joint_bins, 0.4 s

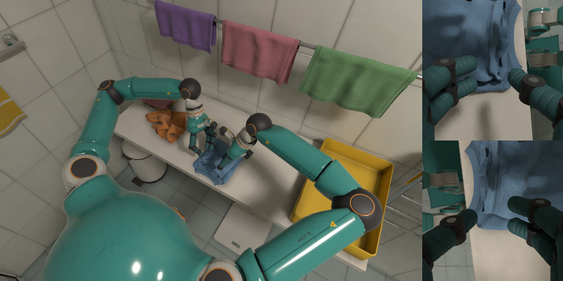R joints 123 60 -79 111 -61 70 -104, 419 -13 949, -17 36 -92, 98 1 -17, 27, tips 0 -23 146, 12 22 147, -12 22 147. L joints 104 65 -57 112 -66 86 -111, 425 78 948, -18 -33 -93, -98 10 16, 28, tips 0 23 145, 12 -22 147, -12 -22 147. Torso joints 382. Base. Camera 34 -254 1667, 48 37 -79, 58 -81 -2

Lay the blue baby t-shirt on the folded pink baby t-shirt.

117 108 132 65 145 159 79 52 128 128 128 128 128 128 128 128 128 133 104 120 66 135 150 95 53 128 128 128 128 128 128 128 129 128 128 128 128 128
